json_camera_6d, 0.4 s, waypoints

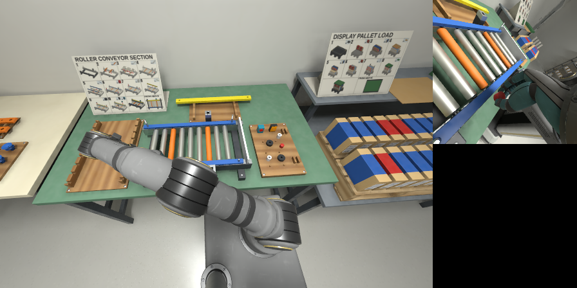R -219 78 595, 0 57 82, 97 -20 14, 10, tips 13 28 104, 19 52 105, 5 50 105. Base. Camera 1466, 0 -57 -82
{"arm": {"position": [-0.219, 0.078, 0.595], "rotation": [-0.248, -0.794, 0.554, 0.969, -0.203, 0.142], "gripper": 0.010, "thumb": [0.013, 0.028, 0.104], "index": [0.019, 0.052, 0.105], "middle": [0.005, 0.050, 0.105]}, "base": [0.000, 0.000, 0.000]}

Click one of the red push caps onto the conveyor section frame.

{"arm": {"position": [-0.218, 0.078, 0.594], "rotation": [-0.248, -0.795, 0.553, 0.969, -0.202, 0.145], "gripper": 0.000, "thumb": [0.015, 0.046, 0.097], "index": [0.018, 0.041, 0.102], "middle": [0.005, 0.040, 0.101]}, "base": [0.006, 0.035, 0.000]}
